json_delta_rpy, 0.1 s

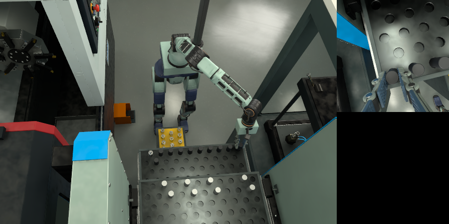R 661 231 330, 26 -2 -97, -5 -100 0, 24. Base. Camera 1144 -276 1723, -46 10 -88, 13 99 4

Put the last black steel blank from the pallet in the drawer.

{"arm": {"position": {"x": -0.5, "y": -0.3, "z": -1.0}, "grip": 0.10}}
